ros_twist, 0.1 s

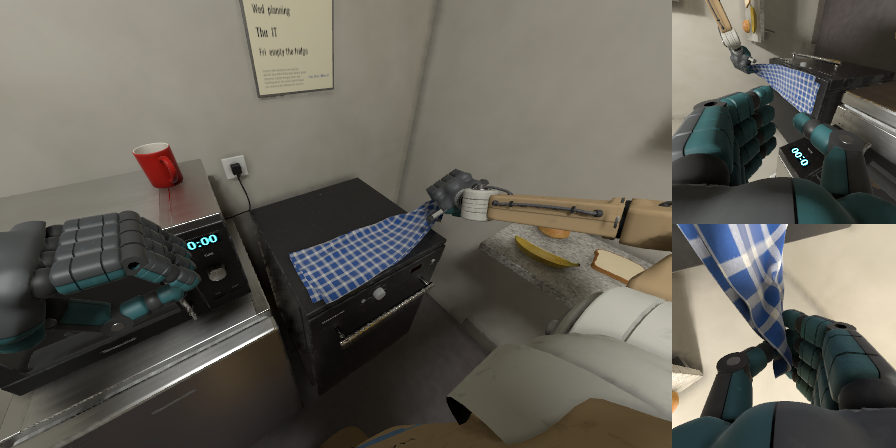R 482 -744 179, 67 -62 -42, 69 30 66, 0, tips 0 -13 181, 43 7 184, 14 7 184, -14 7 184, -43 7 184. L 391 48 340, 8 -85 -52, -10 51 -86, 26, tips 0 27 180, 43 -24 183, 14 -24 183, -14 -24 183, -43 -24 183. Head -31 39. Camera 93 -48 604, 66 -40 -63, -52 -85 0

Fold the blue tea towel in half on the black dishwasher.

right_twist: {linear: {x: 0.064, y: 0.030, z: 0.109}, angular: {x: -0.49, y: 0.34, z: 0.24}}
right_gripper: {position: 0.000}
right_thumb: {thumb_x: 0.000, thumb_y: 0.000, thumb_z: 0.000}
right_index: {index_x: 0.000, index_y: 0.000, index_z: 0.000}
right_middle: {middle_x: 0.000, middle_y: 0.000, middle_z: 0.000}
right_ring: {ring_x: 0.000, ring_y: 0.000, ring_z: 0.000}
right_little: {little_x: 0.000, little_y: 0.000, little_z: 0.000}
left_twist: {linear: {x: 0.000, y: 0.000, z: 0.000}, angular: {x: 0.00, y: 0.00, z: 0.00}}
left_gripper: {position: 0.026}
left_thumb: {thumb_x: 0.000, thumb_y: 0.000, thumb_z: 0.000}
left_index: {index_x: 0.000, index_y: 0.000, index_z: 0.000}
left_middle: {middle_x: 0.000, middle_y: 0.000, middle_z: 0.000}
left_ring: {ring_x: 0.000, ring_y: 0.000, ring_z: 0.000}
left_little: {little_x: 0.000, little_y: 0.000, little_z: 0.000}
head: {pan: 0.00, tilt: 0.00}
